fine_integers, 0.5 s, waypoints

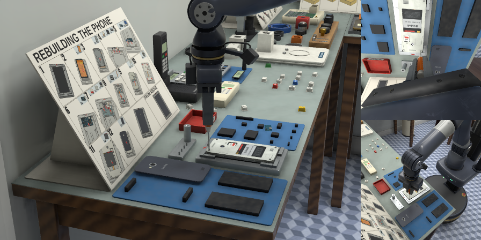R 561 59 97, 0 0 -100, -34 94 0, 13. Base. Camera 254 1055 537, 32 -86 -39, -94 -34 -2
56150,5894,9681,-5431,30929,-1,1342,0,0,0

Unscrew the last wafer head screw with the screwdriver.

55946,6050,9425,-19750,24399,-9,0,1,-24,4
